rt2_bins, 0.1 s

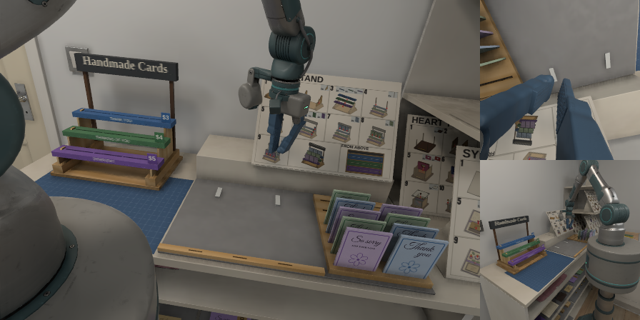R 378 -459 200, 5 -2 -100, 80 60 3, 11. Base. Camera -216 -193 478, 86 -25 -45, -24 -97 8

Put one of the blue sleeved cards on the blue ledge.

0 121 121 127 128 128 113 224 128 128 128
